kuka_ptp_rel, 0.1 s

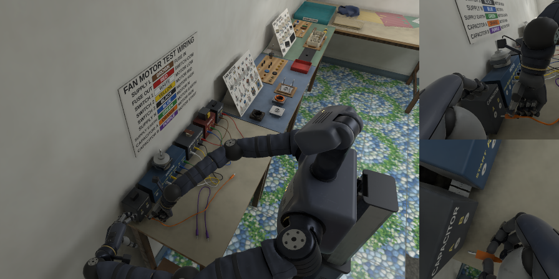R joints 70 -6 -95 50 -120 59 -3, 649 127 44, 48 65 -59, -6 -65 -76, 1, tips 18 34 106, 19 56 108, 7 44 67, -10 41 59, -21 40 54. L joints 64 32 -55 29 132 -85 -74, 639 240 152, -16 -58 -80, -44 76 -47, 96, tips 15 12 123, 21 -106 124, 4 -106 125, -13 -107 122, -28 -104 102. Torso joints 730. Camera 188 613 1166, 25 -67 -70, -93 -36 1

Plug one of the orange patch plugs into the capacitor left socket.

R: PTP_REL {A1 -0.36, A2 0.00, A3 0.34, A4 -0.14, A5 -0.45, A6 -0.04, A7 -0.14}
R: GRIP(0.4)
L: PTP_REL {A1 -0.11, A2 -0.11, A3 -0.01, A4 -0.16, A5 -0.01, A6 0.04, A7 -0.21}
SET_torso({t1 2.0})
